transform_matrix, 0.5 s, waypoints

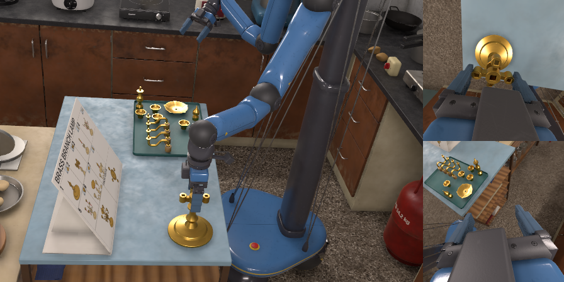R 417 -362 221, 55 50 -67, 67 -74 0, 94. L 464 627 141, 0 0 -100, 0 -100 0, 88. Base. Camera 640 1757 1126, -15 -81 -56, -99 10 12
right matrix: 0.494 0.671 0.553 0.417 0.449 -0.741 0.499 -0.362 0.745 0.002 -0.667 0.221; gripper: 0.094
left matrix: 1.000 0.003 0.004 0.464 0.003 -1.000 0.003 0.627 0.004 -0.003 -1.000 0.141; gripper: 0.088
base: 0.000 0.000 0.000

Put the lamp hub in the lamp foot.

right matrix: 0.493 0.671 0.553 0.417 0.449 -0.741 0.499 -0.363 0.745 0.002 -0.667 0.221
left matrix: 1.000 -0.005 0.000 0.464 -0.005 -1.000 0.004 0.627 0.000 -0.004 -1.000 0.130; gripper: 0.080
base: 0.000 0.000 -0.001
